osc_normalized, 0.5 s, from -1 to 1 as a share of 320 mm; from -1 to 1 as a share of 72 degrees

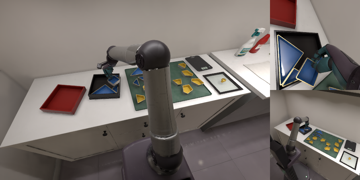R 618 182 95, -16 -12 -98, 78 60 -20, 0, tips 15 39 124, 24 52 125, 6 52 124, -10 42 56, -22 42 51. Base. Camera 17 137 652, 62 -15 -77, -23 -97 0

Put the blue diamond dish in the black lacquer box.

[0.015, 0.028, -0.002, -0.001, 0.000, -0.010, 1.00, 0.000, 0.000, 0.000, 0.000, 0.000, 0.000, 0.000, 0.000, 0.000, 0.000, 0.000, 0.000, 0.000, 0.000, 0.000, 0.000, 0.000, 0.000]
